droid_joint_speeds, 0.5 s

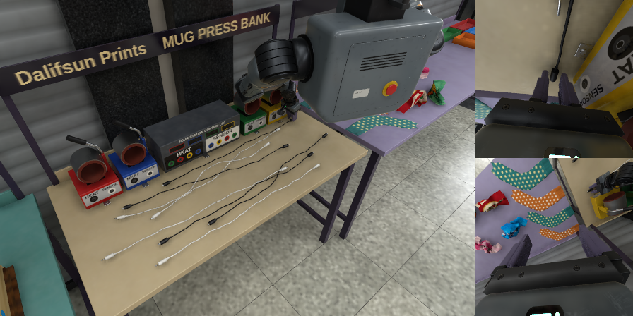R joints 134 -11 122 75 84 47 -144, 541 -374 1342, 0 0 -100, 0 100 0, 94. L joints 49 2 -75 57 -48 -33 49, 511 -100 830, 20 -30 -93, 93 37 8, 23. Torso joints 536. Base. Camera -694 587 1730, 71 -22 -66, -30 -95 0

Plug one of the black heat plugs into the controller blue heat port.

[0.00, 0.00, 0.00, 0.00, 0.00, 0.00, 0.00, 0.00, -0.01, -0.02, -0.02, -0.07, 0.05, 0.04, -0.05, 1.00, 0.000, 0.000, 0.000, 0.000]
